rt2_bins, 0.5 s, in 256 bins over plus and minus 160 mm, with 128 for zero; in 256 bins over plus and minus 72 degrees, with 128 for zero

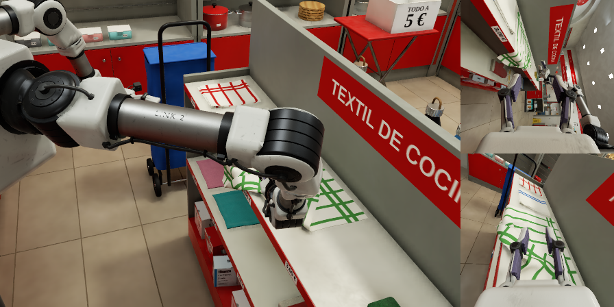R 482 -496 1006, 86 47 -20, 50 -69 53, 32. L 584 -75 1010, 9 -99 -5, -13 -6 99, 60. Camera -372 -755 1686, 74 33 -59, 43 -90 3

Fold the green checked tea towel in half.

0 127 132 128 125 126 128 170 128 128 128 128 128 128 96
